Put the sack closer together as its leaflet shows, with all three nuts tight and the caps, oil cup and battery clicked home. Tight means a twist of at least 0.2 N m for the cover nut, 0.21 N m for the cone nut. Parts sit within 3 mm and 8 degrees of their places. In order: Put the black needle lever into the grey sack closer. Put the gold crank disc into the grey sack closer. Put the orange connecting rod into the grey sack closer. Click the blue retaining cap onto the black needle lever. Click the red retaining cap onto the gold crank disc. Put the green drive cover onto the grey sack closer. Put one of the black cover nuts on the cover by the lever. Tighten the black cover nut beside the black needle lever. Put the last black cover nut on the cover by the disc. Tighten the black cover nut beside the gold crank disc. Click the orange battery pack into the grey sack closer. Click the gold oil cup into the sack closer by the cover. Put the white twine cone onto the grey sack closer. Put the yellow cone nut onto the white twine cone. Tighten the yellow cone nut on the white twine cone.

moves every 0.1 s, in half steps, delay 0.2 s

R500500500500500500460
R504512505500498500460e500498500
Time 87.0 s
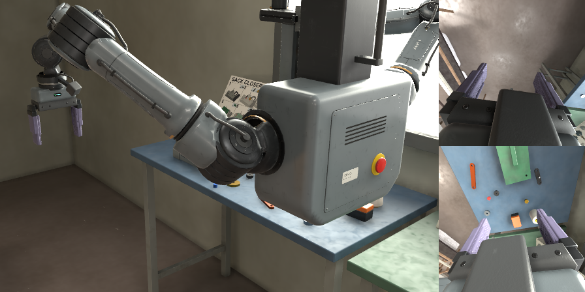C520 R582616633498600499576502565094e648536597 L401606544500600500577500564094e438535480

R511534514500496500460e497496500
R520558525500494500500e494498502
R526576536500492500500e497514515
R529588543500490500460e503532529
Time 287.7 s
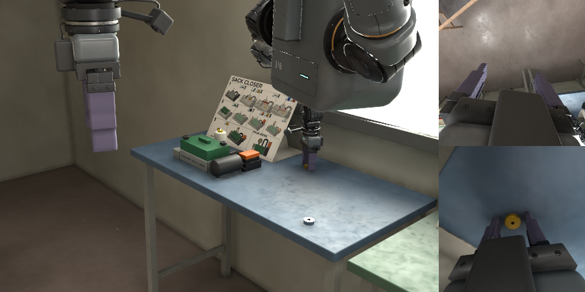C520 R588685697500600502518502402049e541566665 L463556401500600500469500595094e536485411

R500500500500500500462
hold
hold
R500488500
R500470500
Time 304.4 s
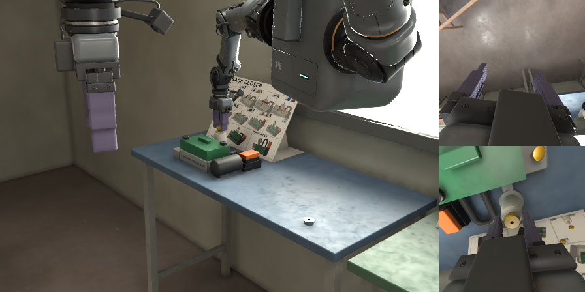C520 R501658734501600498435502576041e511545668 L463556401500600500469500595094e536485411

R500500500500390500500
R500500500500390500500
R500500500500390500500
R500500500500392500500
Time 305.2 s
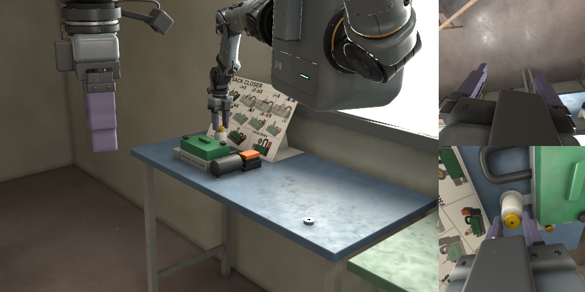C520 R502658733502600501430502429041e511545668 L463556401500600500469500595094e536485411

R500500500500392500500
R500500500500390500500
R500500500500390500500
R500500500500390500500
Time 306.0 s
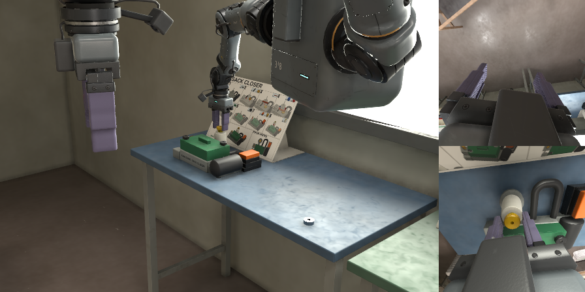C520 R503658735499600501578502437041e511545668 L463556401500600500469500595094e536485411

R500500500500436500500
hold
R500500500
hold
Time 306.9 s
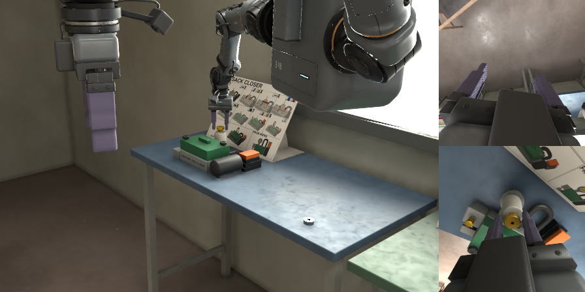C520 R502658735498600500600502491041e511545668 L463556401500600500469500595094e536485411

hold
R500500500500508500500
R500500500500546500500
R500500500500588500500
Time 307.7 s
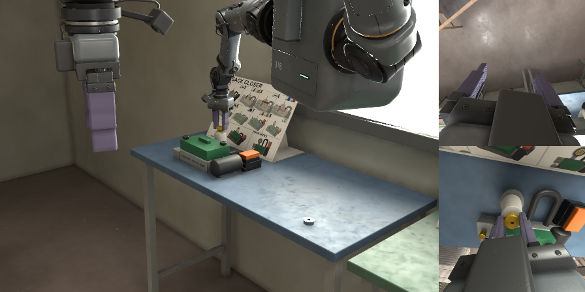C520 R503658735499600501580502441030e511545668 L463556401500600500469500595094e536485411

R500500500500608500500
R500502500500610500500
R500500500500610500500
R501500502500610500500
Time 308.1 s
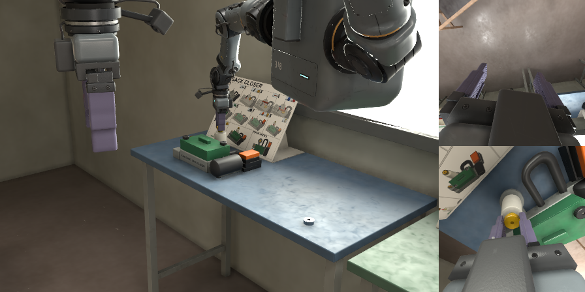C520 R503658734500600502510502401030e511545668 L463556401500600500469500595094e536485411

R501500502500608500500
R501500502500608500500
R500500500500610500500
R500500500500610500500
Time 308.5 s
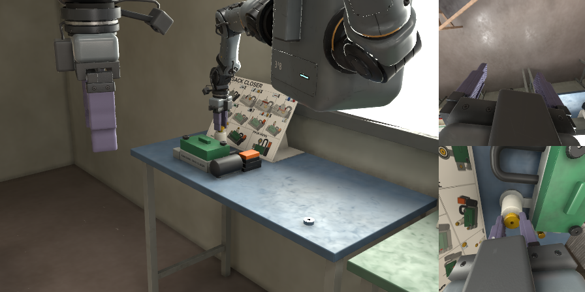C520 R502658733501600501434502425030e511545668 L463556401500600500469500595094e536485411

R500500500500610500500
R500502500500610500500
R500502500500610500500
R501502502500610500500
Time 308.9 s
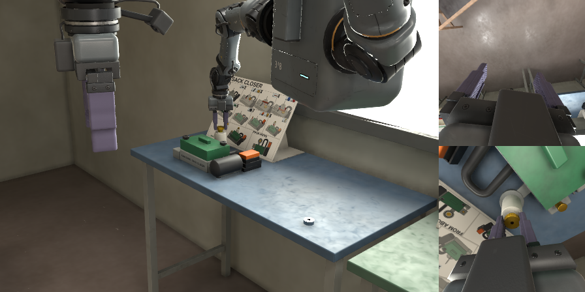C520 R501658733502600500400502499030e511545668 L463556401500600500469500595094e536485411

R500502500500608500500
R498502501500608500500
R500502500500610500500
R500502500500610500500
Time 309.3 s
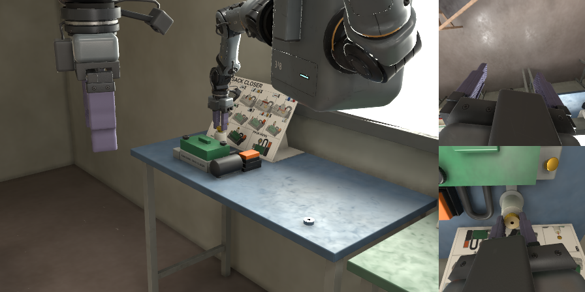C520 R501658734501600498432502573030e511545668 L463556401500600500469500595094e536485411

R500502500500610500500
R500502500500610500500
R500502500500610500500
R500500500500602500500
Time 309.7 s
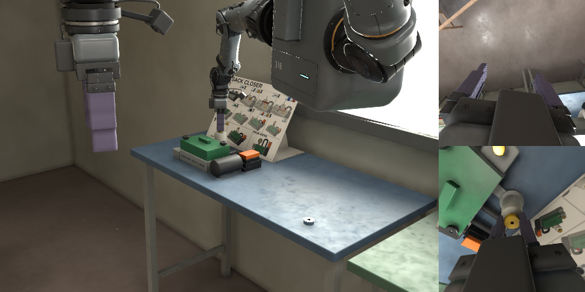C520 R501658735500600498508502600030e511545668 L463556401500600500469500595094e536485411

R500500500500564500500
hold
hold
hold
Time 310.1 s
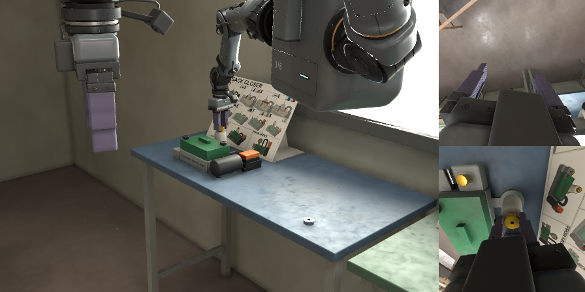C520 R501658735498600499570502572030e512545668 L463556401500600500469500595094e536485411

R498500501502500499515
R498500501502500499511
hold
R501500502500492500500
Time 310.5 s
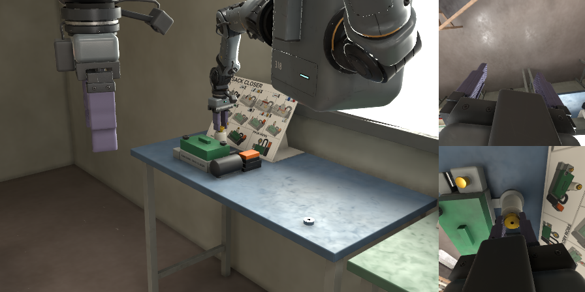C520 R501658735499600499571502571030e511545668 L463556401500600500469500595094e536485411

R501500502500454500500
R502502499500412500500
R500500500500394500500
R500500500500392500500
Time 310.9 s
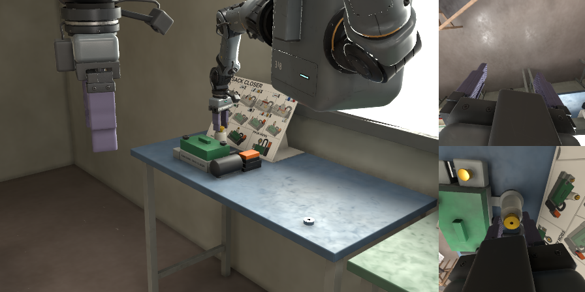C520 R501658736499600499552502586041e512545668 L463556401500600500469500595094e536485411

R500500500500390500500
R500500497500390500500
R500500500500390500500
R500500500500392500500
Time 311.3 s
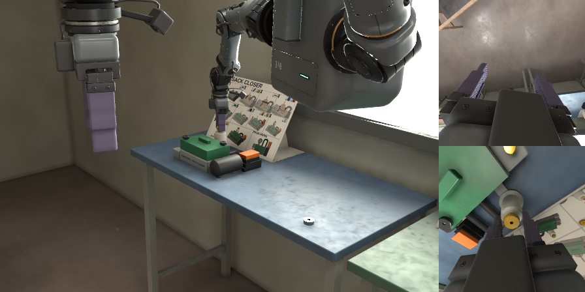C520 R500658734500600498472502596041e512545668 L463556401500600500469500595094e536485411

R500500500500392500500
R500500500500390500500
R500500500500390500500
R500500500500390500500
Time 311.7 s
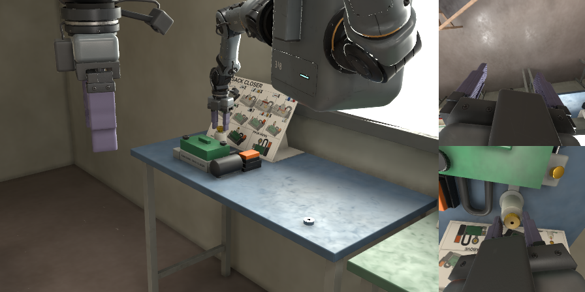C520 R501658733501600499410502544041e511545668 L463556401500600500469500595094e536485411

R500500500500390500500
R500500500500392500500
R500500500500392500500
R500500500500390500500
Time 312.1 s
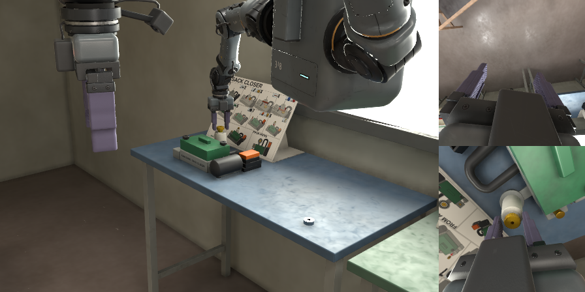C520 R502658733502600500407502463041e511545668 L463556401500600500469500595094e536485411

R500500500500390500500
R500500500500390500500
R500500500500390500500
R500500500500392500500
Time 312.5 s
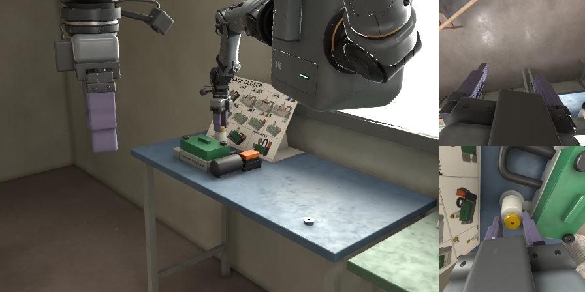C520 R503658733501600502465502406041e511545668 L463556401500600500469500595094e536485411

R498500501500392500500
R500500500500390500500
R500502500500390500500
R500502500500392500500
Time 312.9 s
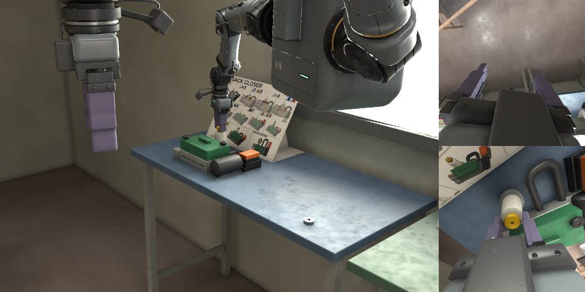C520 R503658734500600502545502411041e511545668 L463556401500600500469500595094e536485411

R500500500499392498500
R502500499499398498500
R502500499500436500500
R500500500500478500500
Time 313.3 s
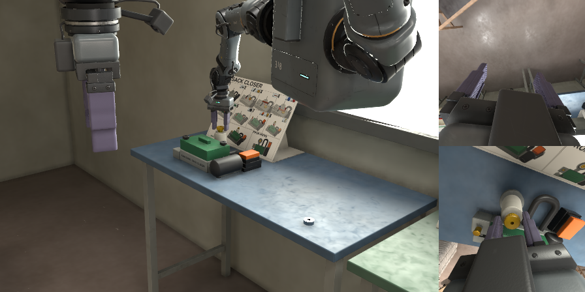C520 R503659735499600501596501473041e511545668 L463556401500600500469500595094e536485411

hold
hold
R502500499500500500460
hold
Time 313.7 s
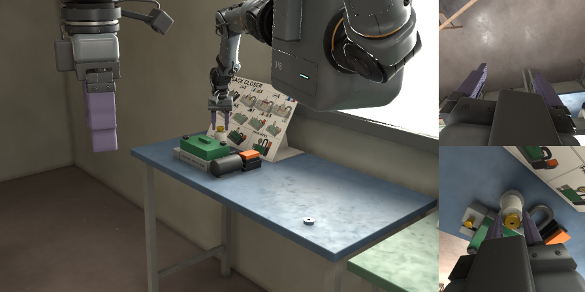C520 R503659735499600501600501491041e511545667 L463556401500600500469500595094e536485411

R500500500
hold
hold
hold
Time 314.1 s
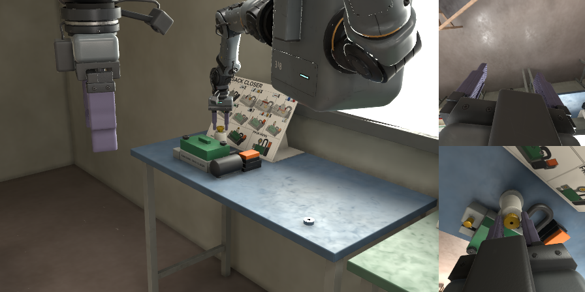C520 R503659735499600501600501492031e511545667 L463556401500600500469500595094e536485411

R501500502500508500500
R501500502500546500500
R500500500500588500500
R500500500500606500500
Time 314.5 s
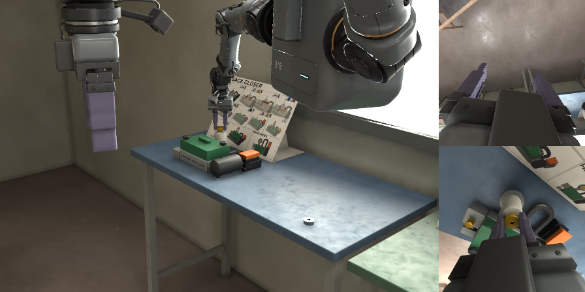C520 R503659735499600501599502484029e511545667 L463556401500600500469500595094e536485411

R500500500500610500500
R500500500500610500500
R500500500500610500500
R500500500500610500500
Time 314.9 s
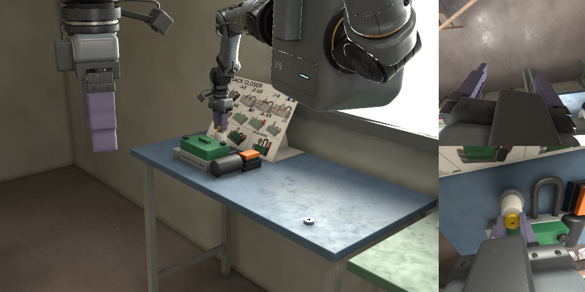C520 R503659734500600502558502419029e511545668 L463556401500600500469500595094e536485411

R500500500500608500500
R500500500500608500500
R500500500500610500500
R500500500500610500500
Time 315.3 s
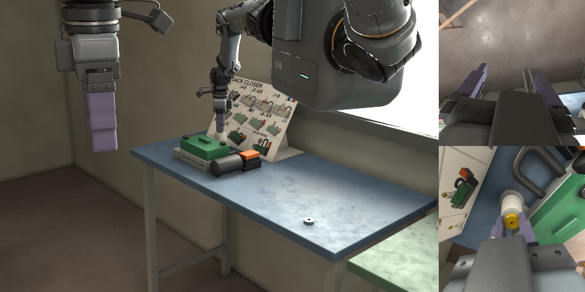C520 R503659733501600501480502402029e511545668 L463556401500600500469500595094e536485411

R500500500500610500500
R500500500500610500500
R500500500500610500500
R500500500500610500500
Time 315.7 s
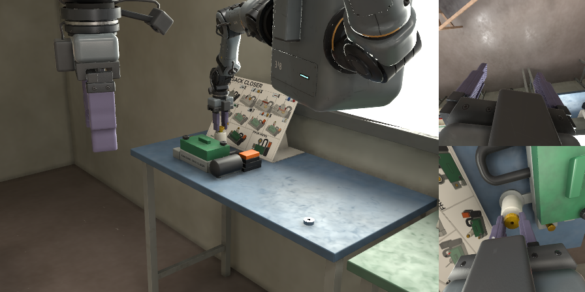C520 R502659733502600500414502449029e511545668 L463556401500600500469500595094e536485411

R500500500500610500500
R500500500500610500500
R502500499500608500500
R502500499500608500500
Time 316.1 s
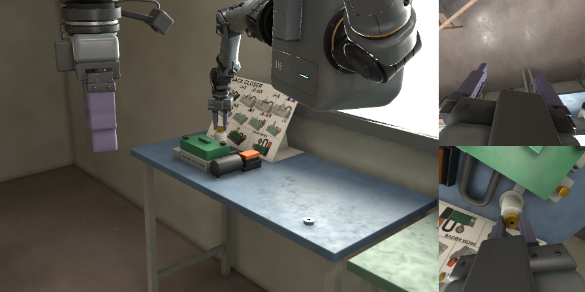C520 R501659733501600499405502530029e511545668 L463556401500600500469500595094e536485411

R502500499500610500500
R500500500500610500500
R500500500500608500500
R501500502500608500500
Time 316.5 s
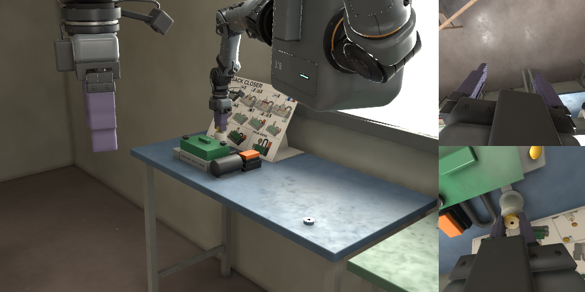C520 R500659734500600498458501591029e511545668 L463556401500600500469500595094e536485411

R501500502500610500500
R501500502500610500500
R501500502500602500500
R501500502500564500500
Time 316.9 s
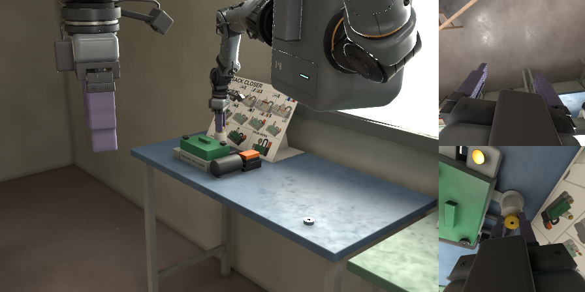C520 R501659735499600499538502592029e512545668 L463556401500600500469500595094e536485411

R501500502500524500500
hold
hold
R501500502500498500515
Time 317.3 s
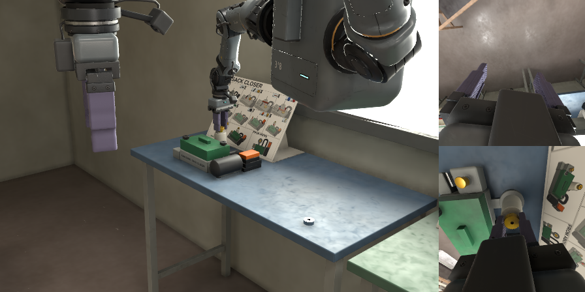C520 R501659735499600499571502571029e512545668 L463556401500600500469500595094e536485411

R501500502500498500512
hold
R501500502500492500500
R501500502500454500500
R499500498500412500500
R499500498500394500500
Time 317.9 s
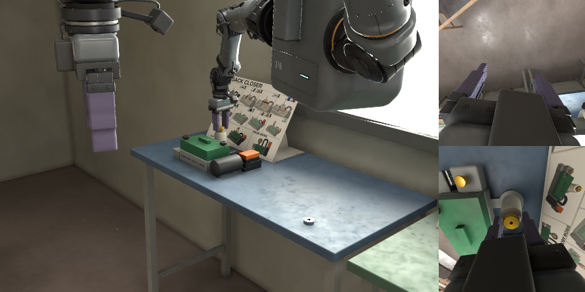C520 R502659736499600499566502575041e512545668 L463556401500600500469500595094e536485411

R497500500500392500500
R500500500500390500500
R500500500500390500500
R500500500500390500500
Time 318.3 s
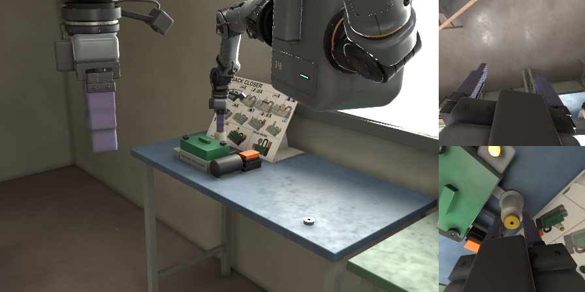C520 R500659735500600498492502600041e512545668 L463556401500600500469500595094e536485411

R500500500500392500500
R500500500500390500500
R499500498500390500500
R499500498500390500500
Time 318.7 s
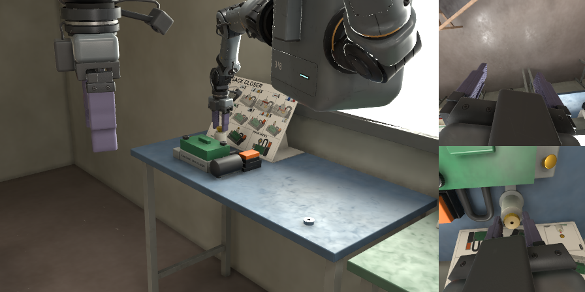C520 R501659734501600499421502562041e512545668 L463556401500600500469500595094e536485411

R498500501500392500500
R498500501500390500500
R500500500500390500500
R500500500500392500500
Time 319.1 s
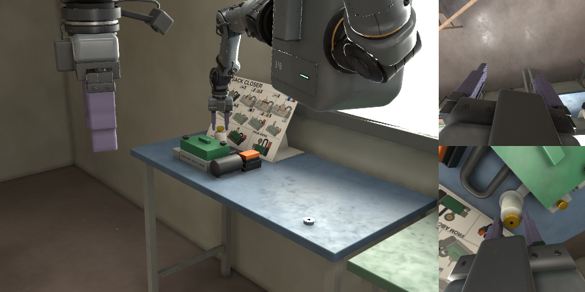C520 R501659733502600500401502483041e512545668 L463556401500600500469500595094e536485411

R500500500500392500500
R500500500500390500500
R500500500500390500500
R500500500500390500500
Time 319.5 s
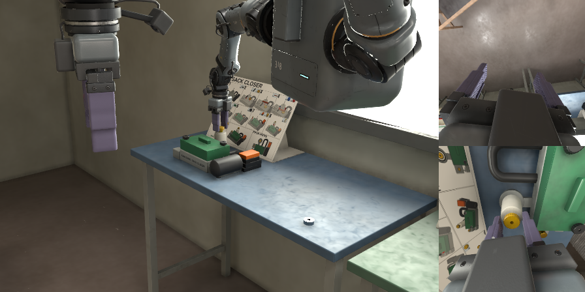C520 R502659733502600501446502416041e511545668 L463556401500600500469500595094e536485411

R502500499500390500500
R500500500500390500500
R500500500500392500500
R500500500500392500500
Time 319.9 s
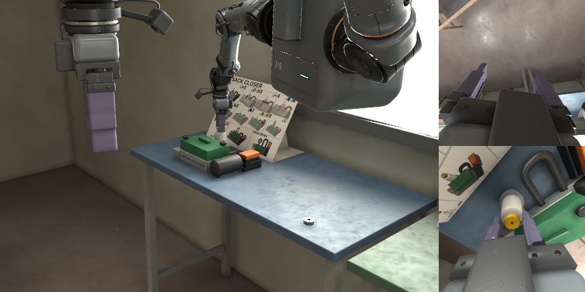C520 R503659734500600502526502404041e511545668 L463556401500600500469500595094e536485411

R500500500500392500500
R500500500500390500500
R500500500499398498500
R500500500499436498500
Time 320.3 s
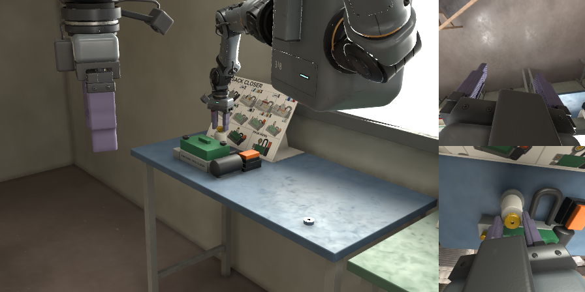C520 R503659735499600502589502454041e511545667 L463556401500600500469500595094e536485411

R500500500500478500500
hold
hold
R500500500500500500460
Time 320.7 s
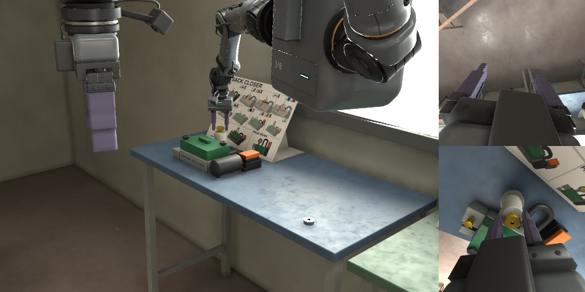C520 R502659735499600501600501492041e511545667 L463556401500600500469500595094e536485411

hold
hold
hold
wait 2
R500500500500508500500
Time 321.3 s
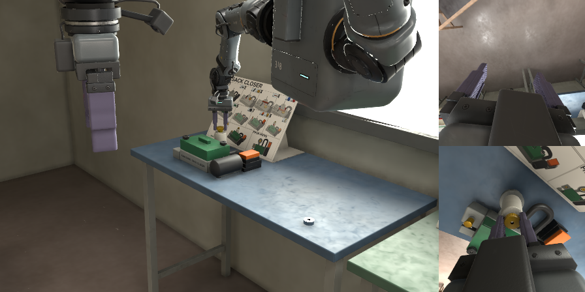C520 R502659735499600501600501492030e511545667 L463556401500600500469500595094e536485411

R500500500500548500500
R500500500500592500500
R500500500500610500500
R500500500500612500500
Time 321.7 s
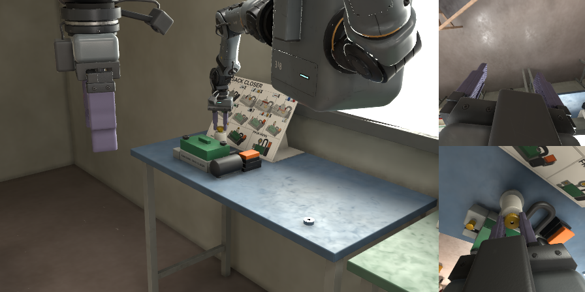C520 R503659735499600501597501476030e511545667 L463556401500600500469500595094e536485411

R500500500500614500500
R500500500500614500500
R500500500500614500500
R500500500500612500500
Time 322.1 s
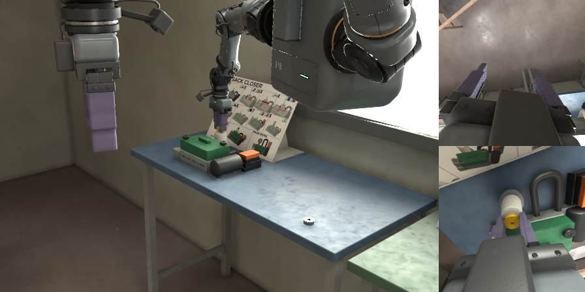C520 R503659734500600502546501411030e511545668 L463556401500600500469500595094e536485411

R500500500500612500500
R500500500500614500500
R500500500500614500500
R500502500500614500500
